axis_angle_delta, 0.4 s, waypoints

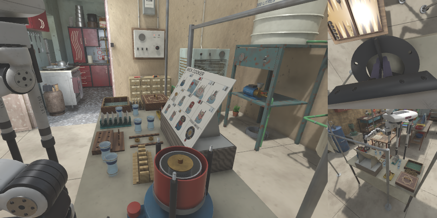R 647 -266 41, -1 0 -100, -53 85 0, 6. Base. Camera 885 -407 471, -24 91 -35, 97 26 2

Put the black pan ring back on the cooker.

position: 1.7 -1.7 14.9; rotation: -0.02 -0.53 -0.85 0.9; gripper: 0.0
base: 0.0 0.0 0.0
